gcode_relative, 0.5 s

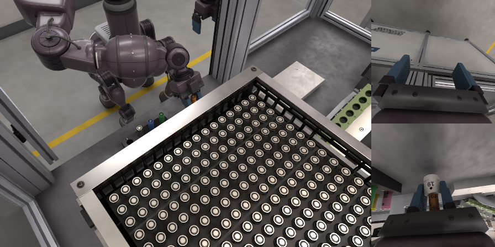R 759 -156 52, 51 1 -86, 0 100 1, 31. L 517 120 109, 0 0 -100, 0 100 0, 94. Camera 1160 -542 744, -43 37 -82, 64 77 2

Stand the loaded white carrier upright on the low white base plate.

T1 G91 G1 X52.1 Y63.0 Z28.0 A0.0 B0.0 C0.0 S0.0
